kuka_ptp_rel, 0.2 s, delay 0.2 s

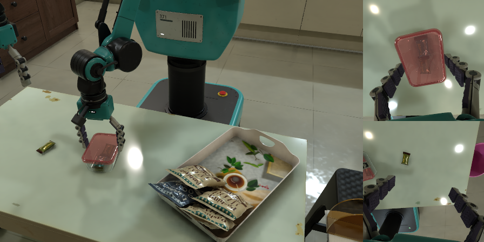R joints 18 53 148 0 90 -1, 559 -350 212, 0 0 -100, -29 -96 0, 116. L joints -24 80 151 0 90 35, 582 -75 54, 0 -1 -100, 19 -98 1, 92. Torso joints 8. Camera 1203 368 680, -76 -25 -60, -31 95 0

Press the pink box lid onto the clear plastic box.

R: PTP_REL {A1 0.01, A2 -0.08, A3 0.05, A4 0.01, A5 -0.04, A6 -0.01}
L: PTP_REL {A1 -0.01, A2 -0.30, A3 0.01, A4 -0.01, A5 -0.04, A6 0.01}
L: GRIP(107.8)
